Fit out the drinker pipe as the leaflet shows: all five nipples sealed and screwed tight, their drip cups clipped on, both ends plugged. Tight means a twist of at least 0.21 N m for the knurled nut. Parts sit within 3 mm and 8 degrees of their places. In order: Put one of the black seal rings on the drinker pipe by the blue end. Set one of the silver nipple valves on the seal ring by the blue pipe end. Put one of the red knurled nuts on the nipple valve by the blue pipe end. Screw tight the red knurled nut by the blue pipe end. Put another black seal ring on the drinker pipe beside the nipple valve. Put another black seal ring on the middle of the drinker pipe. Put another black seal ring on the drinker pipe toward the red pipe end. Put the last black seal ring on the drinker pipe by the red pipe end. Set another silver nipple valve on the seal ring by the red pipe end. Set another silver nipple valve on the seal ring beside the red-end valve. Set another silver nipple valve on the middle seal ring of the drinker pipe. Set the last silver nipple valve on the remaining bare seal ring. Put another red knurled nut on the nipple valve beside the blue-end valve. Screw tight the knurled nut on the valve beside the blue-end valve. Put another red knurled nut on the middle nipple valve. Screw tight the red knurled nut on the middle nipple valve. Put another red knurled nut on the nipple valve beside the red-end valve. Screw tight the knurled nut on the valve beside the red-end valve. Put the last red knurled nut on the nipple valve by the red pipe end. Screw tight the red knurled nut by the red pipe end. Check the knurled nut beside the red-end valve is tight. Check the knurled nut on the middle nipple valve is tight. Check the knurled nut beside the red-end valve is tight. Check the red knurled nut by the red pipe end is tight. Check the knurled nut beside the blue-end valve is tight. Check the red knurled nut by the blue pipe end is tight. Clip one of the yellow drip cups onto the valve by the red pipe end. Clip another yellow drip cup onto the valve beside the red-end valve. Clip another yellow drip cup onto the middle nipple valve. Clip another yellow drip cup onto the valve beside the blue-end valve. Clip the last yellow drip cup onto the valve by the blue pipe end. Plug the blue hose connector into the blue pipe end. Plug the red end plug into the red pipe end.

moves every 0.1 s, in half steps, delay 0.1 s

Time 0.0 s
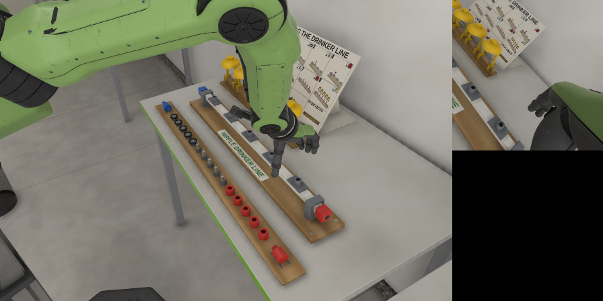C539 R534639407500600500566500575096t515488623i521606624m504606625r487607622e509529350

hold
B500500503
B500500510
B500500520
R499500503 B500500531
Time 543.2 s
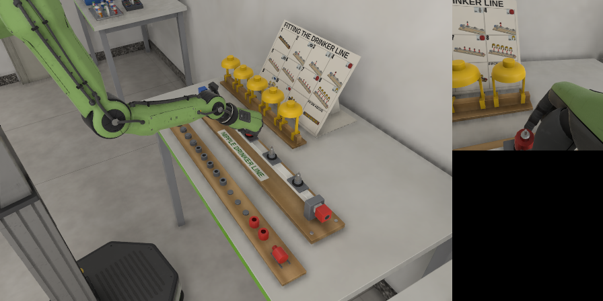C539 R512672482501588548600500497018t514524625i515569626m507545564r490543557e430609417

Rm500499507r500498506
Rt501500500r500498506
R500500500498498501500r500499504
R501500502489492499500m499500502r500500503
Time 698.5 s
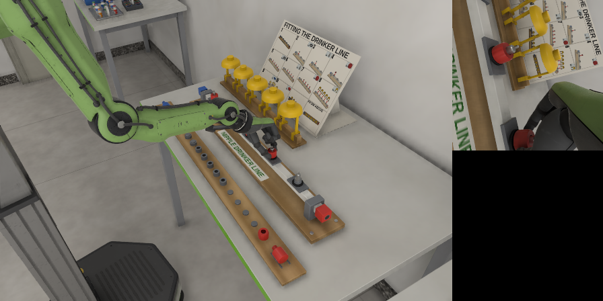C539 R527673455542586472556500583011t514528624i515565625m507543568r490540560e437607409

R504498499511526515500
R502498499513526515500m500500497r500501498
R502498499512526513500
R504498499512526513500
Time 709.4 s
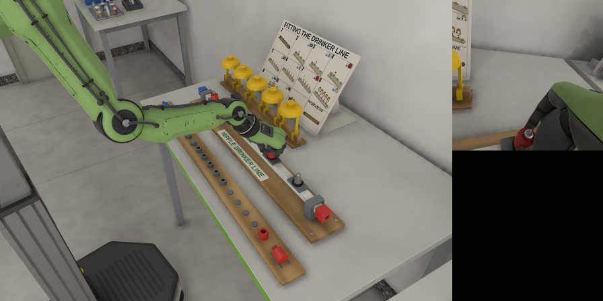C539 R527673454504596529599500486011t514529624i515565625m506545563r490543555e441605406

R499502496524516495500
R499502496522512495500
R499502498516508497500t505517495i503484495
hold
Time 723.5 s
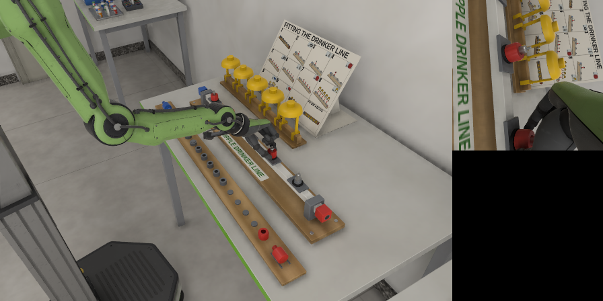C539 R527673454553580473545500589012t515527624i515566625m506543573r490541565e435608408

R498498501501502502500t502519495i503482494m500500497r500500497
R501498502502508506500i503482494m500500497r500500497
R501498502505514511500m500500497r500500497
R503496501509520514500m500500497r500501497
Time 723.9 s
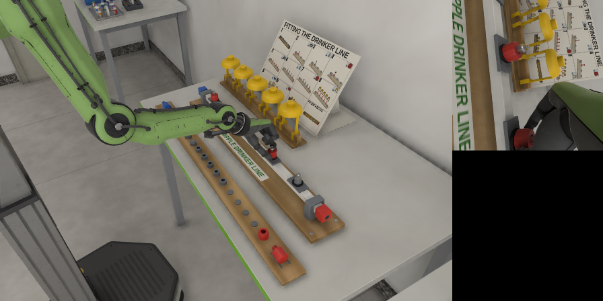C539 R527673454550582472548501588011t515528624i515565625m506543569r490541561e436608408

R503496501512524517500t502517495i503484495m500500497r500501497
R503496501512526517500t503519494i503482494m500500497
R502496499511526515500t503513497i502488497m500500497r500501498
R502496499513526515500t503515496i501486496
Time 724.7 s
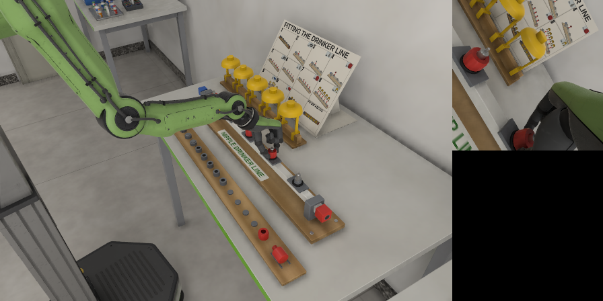C539 R527673454521594475575500566012t513528624i515565625m506544563r490543556e441606411

R502496499514528510500
R502496499516528510500
R502498499515528508500
R502498499515526508500
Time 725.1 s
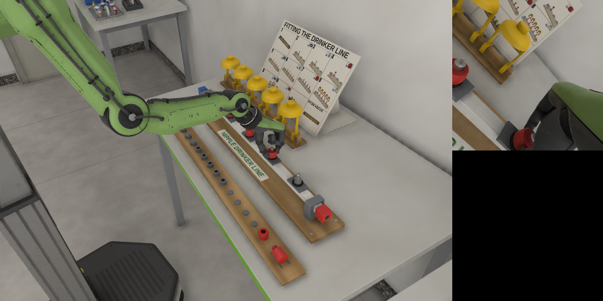C539 R527673454510598482587500550012t514528624i515565625m506545563r490543556e443605412

R501498497515526508500
R501498497516528505500
R501498497516528505500
R501498497516528505500t504516496i502485496
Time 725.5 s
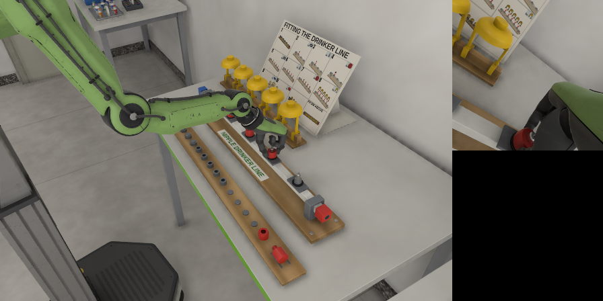C539 R527673454502600492595500532011t513528624i515565625m506545563r490543556e444605412

R501498497516526505500t504510498i501491498
R501498497518526503500t504508498i501493498
R499500496520526502500
R499500496520526502500
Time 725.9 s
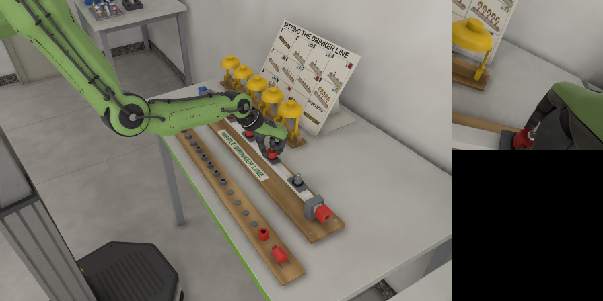C539 R527673454499600504599500514012t514528624i515565625m506545563r490543556e444605411

R499500496520526502500
R499500496521524500500
R499500496523524499500
R499500496522522497500
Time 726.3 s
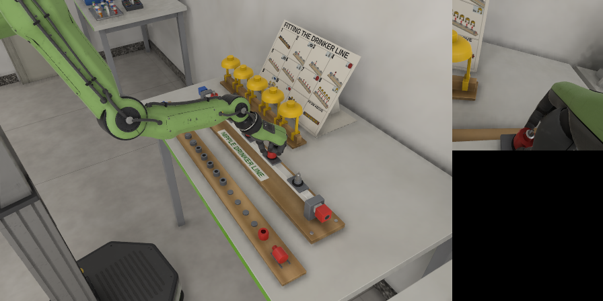C539 R527673454500598519600500496012t515528624i515565625m506545563r490543556e443605408

R499500496524522497500
R499500496524520497500
R499500496526518496500
R499500496524514495500
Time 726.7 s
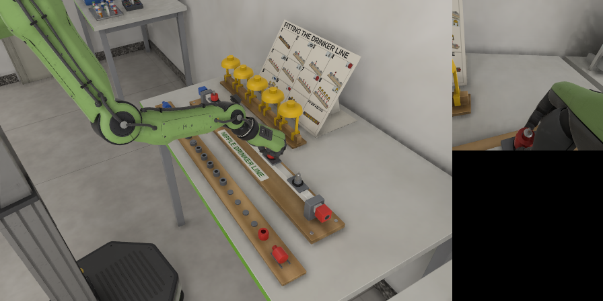C539 R527673454506593535598500481012t515528624i515565625m506545563r490543556e440606405

R499500496520510496500
R499500498511506496500
hold
hold
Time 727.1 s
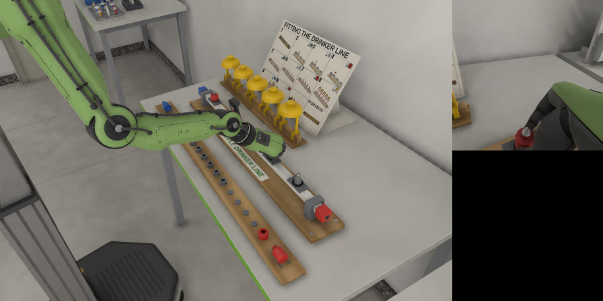C539 R527673454512588545597500475012t515528624i515565625m506545563r490543556e438606402

Rt501506499i501494499
Rt500502500i500498500
Rt500499500i500501500
Rt500498500i500502500
Rt500497500i500503500
Ri500503500
R500500500t501498500m500500502r500499502
Rm500499506r500499505
R500500500498500501500t500499500i500501500r500499505
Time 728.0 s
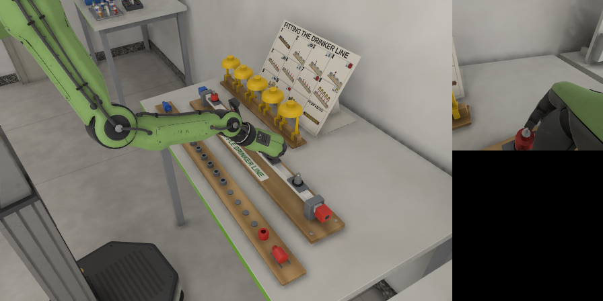C539 R527673454512588545597500475018t515524624i515570625m506544564r490542557e438606402

R501498502489494504500t500499500m500500506r500499506
R501498504478488505500m500500505r500499505
R500498506473482506500m500500505
R502498506472480504500m500500502
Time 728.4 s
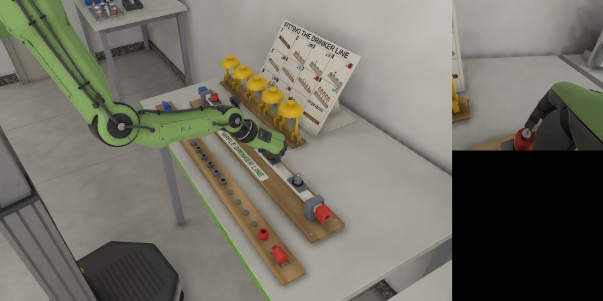C539 R527673454507593537598500480019t515523624i515571625m507543572r490541565e439606404

R502498506472478504500m500500502r500500501
R502498506473476502500
R502498506475474501500
R501500504475472499500
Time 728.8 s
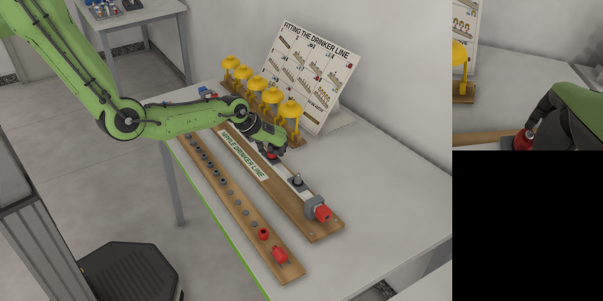C539 R527673454501598519600500497019t515523624i515571625m507543574r490541566e442605407

R499500504477470499500
R499500504479470498500
R500498506479470498500
R499498504480470496500
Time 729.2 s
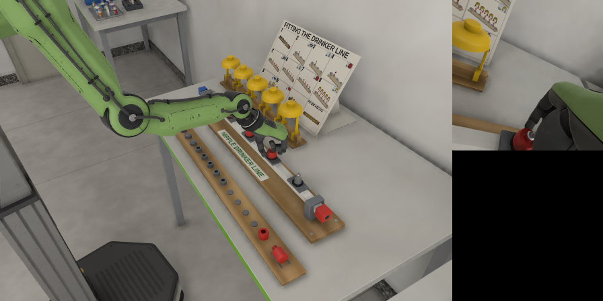C539 R528673454499600502598500517019t515523624i515571625m507543574r490541566e444605410

R497500503482470495500
R497502503481470493500
R497500503481470493500
R497500503482470491500
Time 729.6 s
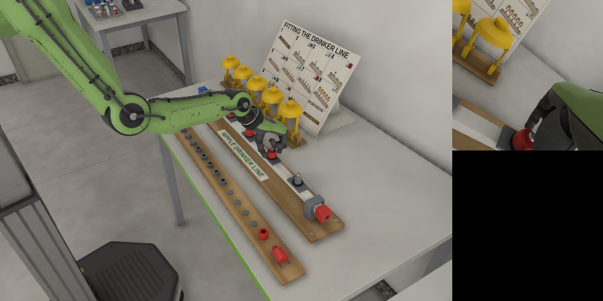C539 R527673454504599489592500538019t515523624i515571625m507543574r490541566e444605412

R497500503482470491500
R497502503482468491500
R497500503484468488500
R495502504486470488500
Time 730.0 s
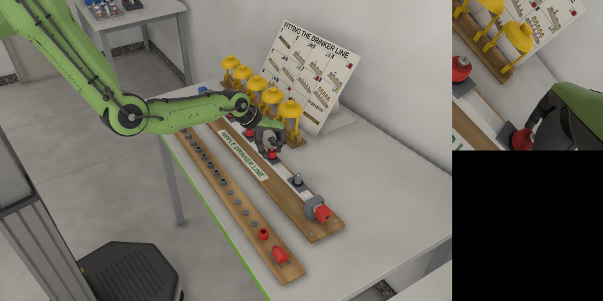C539 R527673454515596478582501558019t515523624i515571625m507543574r490541566e443605412

R494502502486470488500
R494502502485470486500
R496502499485470484500
R496500501486470483500
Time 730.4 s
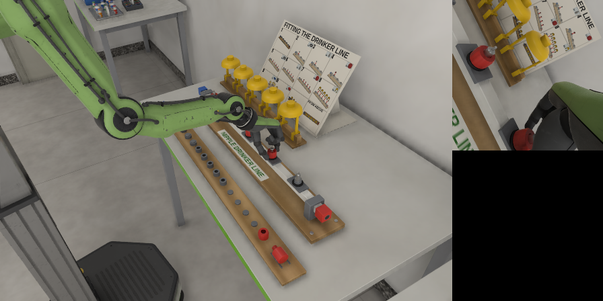C539 R527673454529592473568500574019t515523624i515571625m507543574r490541566e440606411

R496500501486472483500
R494502502488472481500
R496502499488476483500
R496504499491480484500
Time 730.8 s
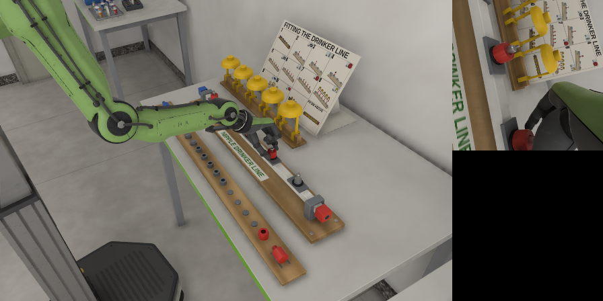C539 R527673454546584472551500586019t515523624i515571625m507543574r490541566e437607409

R498500501495488489500
hold
R500500500
hold
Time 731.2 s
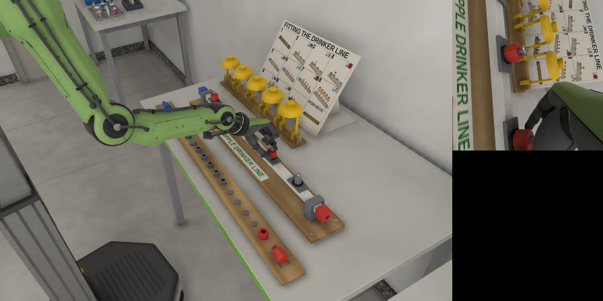C539 R527673454553580473545500589019t515523624i515571625m507543574r490541566e435608407

Rt500504500i500496500
Rt500505500i500495500
Ri500495500
Rt500504500i500495500
